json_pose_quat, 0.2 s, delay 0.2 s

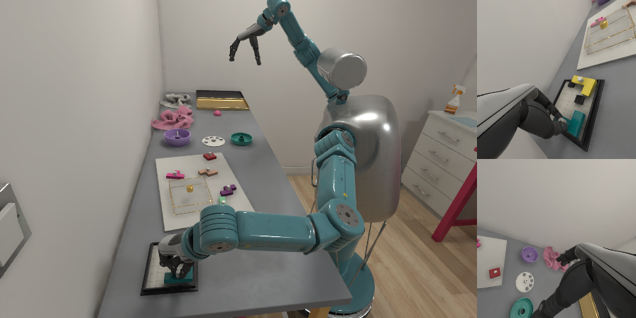R 543 16 407, 0 0 -100, 100 0 0, 96, tips 15 -12 123, 21 106 124, 4 106 125. L 384 713 48, 0 1 -100, -100 0 0, 0, tips 15 -36 125, 16 -59 126, 6 -43 69. Camera 127 1035 584, 32 -81 -50, -91 -41 7
{"right": {"position": [0.543, 0.016, 0.407], "rotation": [0.000, 0.707, 0.707, 0.000], "gripper": 0.096, "thumb": [0.015, -0.012, 0.123], "index": [0.021, 0.106, 0.124], "middle": [0.004, 0.106, 0.125]}, "left": {"position": [0.384, 0.713, 0.048], "rotation": [0.004, -0.706, 0.708, 0.002], "gripper": 0.000, "thumb": [0.015, -0.036, 0.125], "index": [0.016, -0.059, 0.126], "middle": [0.006, -0.043, 0.069]}}

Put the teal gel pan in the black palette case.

{"left": {"position": [0.381, 0.714, 0.037], "rotation": [-0.005, -0.706, 0.708, -0.012], "thumb": [0.016, -0.042, 0.123], "index": [0.017, -0.053, 0.125], "middle": [0.006, -0.043, 0.068]}}
